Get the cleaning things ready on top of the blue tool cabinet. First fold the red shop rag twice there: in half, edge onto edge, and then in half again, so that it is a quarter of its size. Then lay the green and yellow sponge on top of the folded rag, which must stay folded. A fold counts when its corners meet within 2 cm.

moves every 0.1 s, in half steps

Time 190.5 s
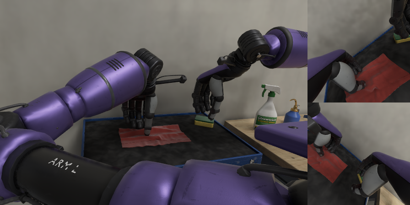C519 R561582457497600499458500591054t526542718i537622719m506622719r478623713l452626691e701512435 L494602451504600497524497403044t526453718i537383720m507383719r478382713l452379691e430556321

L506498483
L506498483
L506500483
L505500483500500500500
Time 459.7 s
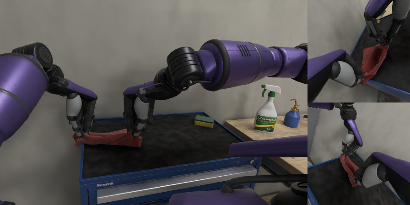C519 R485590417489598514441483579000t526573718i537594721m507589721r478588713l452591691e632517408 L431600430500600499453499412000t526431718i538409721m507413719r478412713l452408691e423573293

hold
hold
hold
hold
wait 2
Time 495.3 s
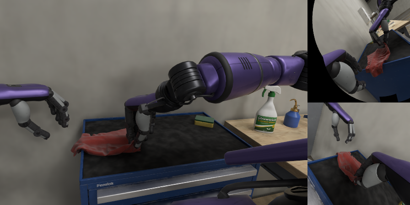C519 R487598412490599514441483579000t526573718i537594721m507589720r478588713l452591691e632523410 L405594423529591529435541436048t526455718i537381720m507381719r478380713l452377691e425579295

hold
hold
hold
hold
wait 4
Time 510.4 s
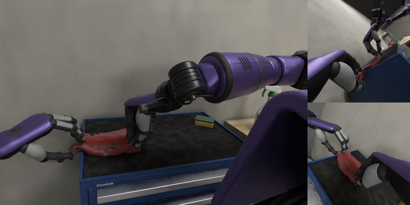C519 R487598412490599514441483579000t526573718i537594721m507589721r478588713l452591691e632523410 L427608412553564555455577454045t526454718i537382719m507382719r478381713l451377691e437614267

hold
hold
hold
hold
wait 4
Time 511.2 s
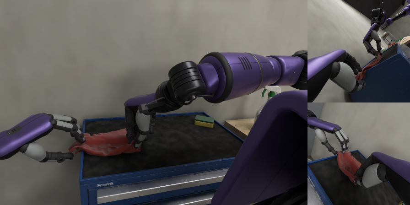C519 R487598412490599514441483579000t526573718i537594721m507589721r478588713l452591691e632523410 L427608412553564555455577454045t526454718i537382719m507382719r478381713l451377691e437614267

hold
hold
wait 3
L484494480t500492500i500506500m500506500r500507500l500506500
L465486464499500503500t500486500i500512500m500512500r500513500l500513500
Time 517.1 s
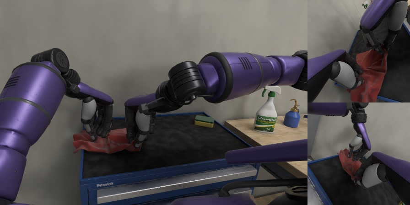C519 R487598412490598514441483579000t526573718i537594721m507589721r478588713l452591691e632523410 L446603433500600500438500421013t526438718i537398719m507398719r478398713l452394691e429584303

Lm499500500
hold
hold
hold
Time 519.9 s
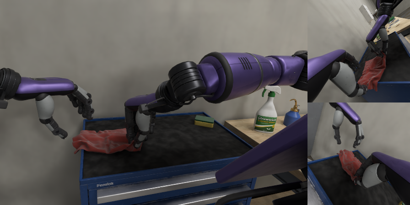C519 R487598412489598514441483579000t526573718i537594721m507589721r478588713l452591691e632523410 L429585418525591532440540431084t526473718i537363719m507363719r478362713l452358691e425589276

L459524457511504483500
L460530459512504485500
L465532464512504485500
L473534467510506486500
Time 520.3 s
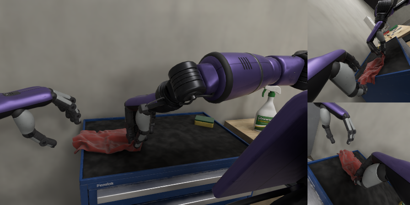C519 R487598412490598514441483579000t526573718i537594721m507589721r478588713l452591691e632523410 L420590409537581545446558440084t526473718i537363719m507363719r478362713l452358691e428598268

L480534475510506486500
L489536483510506486500
L503544490510506486500
L515550495512504485500
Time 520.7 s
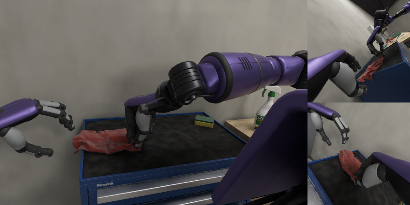C519 R487598412489598514441483579000t526573718i537594721m507589721r478588713l452591691e632523410 L417595406546572552451569448084t526473718i537363719m507363719r478362713l452358691e433608268

L525554499512504485500e532546529
L531554504512504485500e532544531
L542540515509504488500
L547528523504504492500
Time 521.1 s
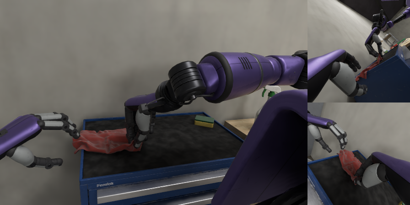C519 R487598412490599514441483579000t526573718i537594721m507589721r478588713l452591691e632523410 L423606407555559559459581457084t526473718i537363719m507363719r478362713l452358691e441620269

L544512527
L536504523
L525500516
L519500510
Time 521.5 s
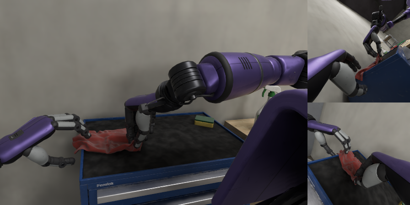C519 R487598412490599514441483579000t526573718i537594721m507589721r478588713l452591691e632523410 L431608413557559557459581457084t526473718i537363719m507363719r478362713l452358691e444622272

L510500505
hold
hold
hold
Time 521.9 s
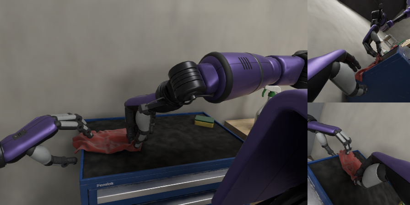C519 R487598412490599514441483579000t526573718i537594721m507589721r478588713l452591691e632523410 L432608414557559558459581457084t526473718i537363719m507363719r478362713l452358691e445623272

hold
hold
hold
hold
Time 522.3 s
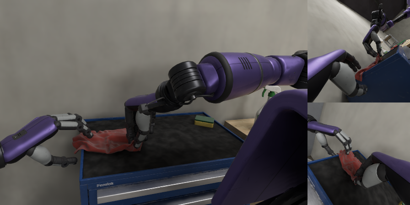C519 R487598412490599514441483579000t526573718i537594721m507589721r478588713l452591691e632523410 L432608414557559558459581458084t526473718i537363719m507363719r478362713l452358691e445623272

hold
L508496504t500493500i500505500m500505500r500505500l500506500
L516494509t500486500i500512500m500512500r500512500l500513500
L517492511501500502500i500512500m500512500r500512500l500513500
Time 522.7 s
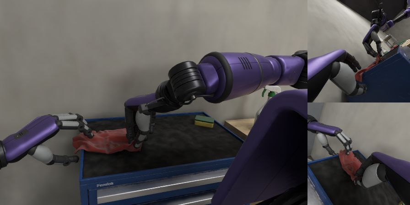C519 R487598412490599514441483579000t526573718i537594721m507589721r478588713l452591691e632523410 L434608415557559558459581457072t526467718i537368719m507369719r478367713l452365691e445624273

L513488506499500503500t500489500i500512500m500512500r500512500l500513500
L506486500497500503500t500490500i500511500m500511500r500512500l500511500
L501484496497498503500t501497499i500501500m500501500r500505500l500504500
L501484496499498503500t502493499i500502500m500501500r500505500l500504500
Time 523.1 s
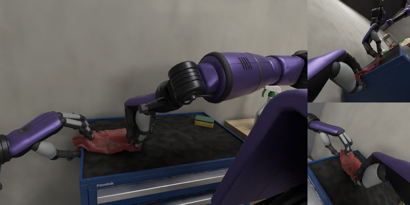C519 R487598412490599514441483579000t526573718i537594721m507589721r478588713l452591691e632523410 L435606416555562556457579455049t525457718i537382719m507382719r478382713l452379691e443622273

L501484496499500503500t501493499i500502500m500501500r500504500l500504500
L498486494499500503500t501493499
L495486493499500503500e487482516
L495486491497500503500t501496499i500502499m500502499r500502500l500502500
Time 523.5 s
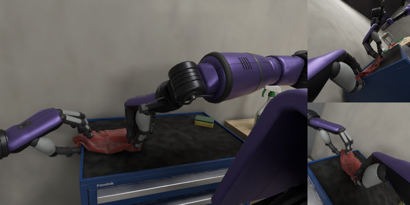C519 R487598412490599514441483579000t526573718i537594721m507589721r478588713l452591691e632523410 L434603415554564555455577454042t526451717i537384719m507383719r478386713l452383691e441619272

L493484492m500502500r500502500
L495486493497500503500t500497500i500502500m500502500
L498490494t500502501i500500501r500497500l500497500
L500492494t500497500i500501500r500501500l500501500
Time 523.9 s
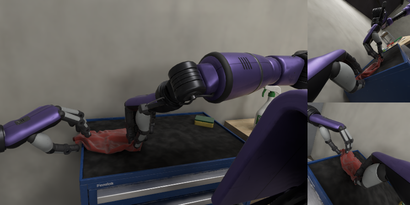C519 R487598412490599514441483579000t526573718i537594721m507589721r478588713l452591691e632523410 L433601414552567553453574452037t527449717i536385719m507385719r478387713l452384691e439616271

L500496494500498500500t500503501i500499500r500498500l500498500
Lr500498500l500498500
Li500499501
L501498497t500501500
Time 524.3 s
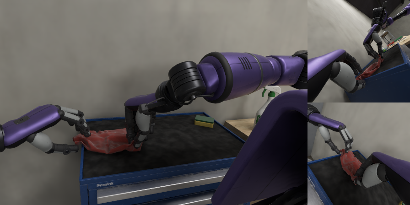C519 R487598412490599514441483579000t526573718i537594721m507589721r478588713l452591691e632523410 L432601414552567554454574452040t526451718i537384719m507385719r478384713l452381691e439616270

hold
hold
hold
hold
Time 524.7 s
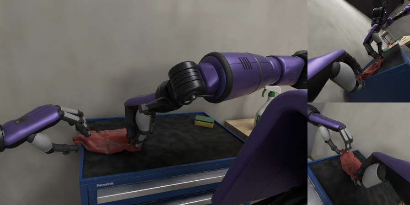C519 R487598412490599514441483579000t526573718i537594721m507589721r478588713l452591691e632523410 L432601414552567554454574452040t526451717i536385720m507385719r478384713l452381691e439616270

hold
hold
hold
hold
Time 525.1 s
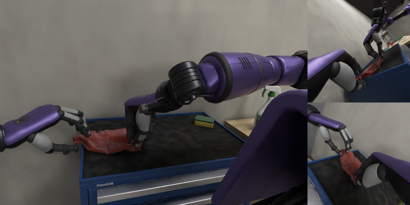C519 R487598412490599514441483579000t526573718i537594721m507589721r478588713l452591691e632523410 L432601414552567553454574452040t526451717i536385720m507385719r478384713l452381691e439616270

hold
hold
hold
hold
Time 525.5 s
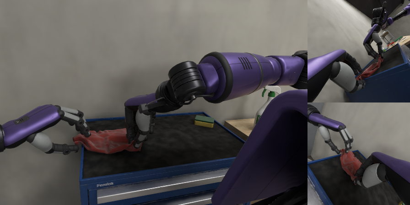C519 R487598412490599514441483579000t526573718i537594721m507589721r478588713l452591691e632523410 L432601414552567553454574452040t526451717i536385720m507385719r478384713l452381691e439616270

hold
hold
hold
hold
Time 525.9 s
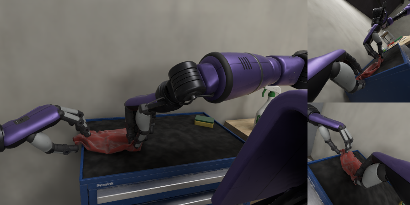C519 R487598412490599514441483579000t526573718i537594721m507589721r478588713l452591691e632523410 L432601414552567553454574452040t526451717i536385720m507385719r478384713l452381691e439616270

hold
hold
hold
hold
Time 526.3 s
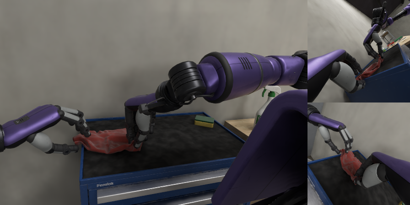C519 R487598412490599514441483579000t526573718i537594721m507589721r478588713l452591691e632523410 L432601414552567553454574452040t526451717i536385720m507385719r478384713l452381691e439616270

hold
hold
hold
hold
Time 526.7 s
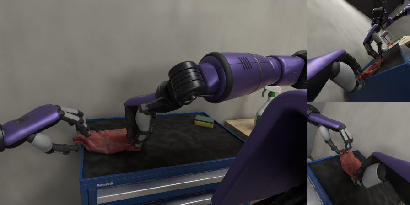C519 R487598412490599514441483579000t526573718i537594721m507589721r478588713l452591691e632523410 L432601414552567553454574452040t526451717i536385720m507385719r478384713l452381691e439616270

hold
hold
hold
hold
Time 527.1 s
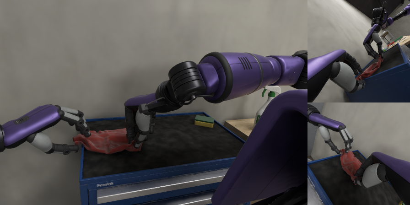C519 R487598412490599514441483579000t526573718i537594721m507589721r478588713l452591691e632523410 L432601414552567553454574452040t526451717i536385720m507385719r478384713l452381691e439616270

hold
hold
hold
hold
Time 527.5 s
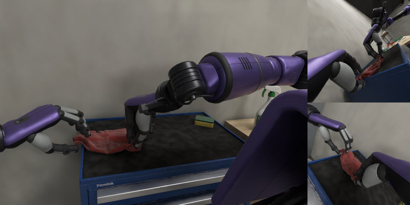C519 R487598412490599514441483579000t526573718i537594721m507589721r478588713l452591691e632523410 L432601414552567553454574452040t526451717i536385720m507385719r478384713l452381691e439616270

hold
hold
hold
hold
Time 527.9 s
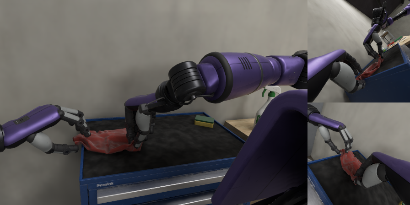C519 R487598412490599514441483579000t526573718i537594721m507589721r478588713l452591691e632523410 L432601414552567553454574452040t526451717i536385720m507385719r478384713l452381691e439616270

hold
hold
hold
hold
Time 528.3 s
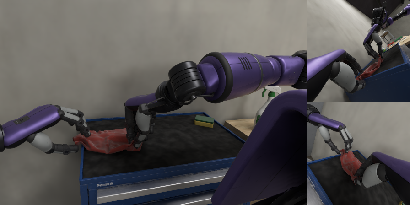C519 R487598412490599514441483579000t526573718i537594721m507589721r478588713l452591691e632523410 L432601414552567553454574452040t526451717i536385720m507385719r478384713l452381691e439616270

hold
hold
hold
hold
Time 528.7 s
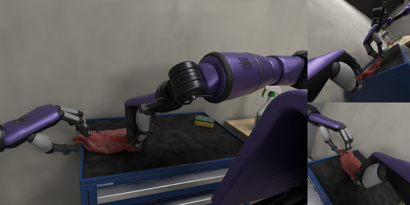C519 R487598412490599514441483579000t526573718i537594721m507589721r478588713l452591691e632523410 L432601414552567553454574452040t526451717i536385720m507385719r478384713l452381691e439616270

hold
hold
hold
hold
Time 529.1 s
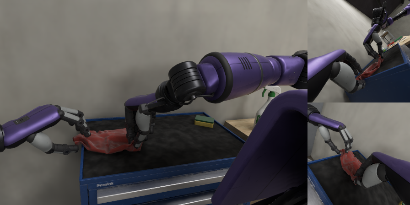C519 R487598412490599514441483579000t526573718i537594721m507589721r478588713l452591691e632523410 L432601414552567553454574452040t526451717i536385720m507385719r478384713l452381691e439616270

hold
hold
hold
hold
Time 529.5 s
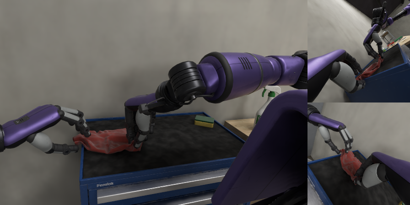C519 R487598412490599514441483579000t526573718i537594721m507589721r478588713l452591691e632523410 L432601414552567553454574452040t526451717i536385720m507385719r478384713l452381691e439616270

hold
hold
hold
hold
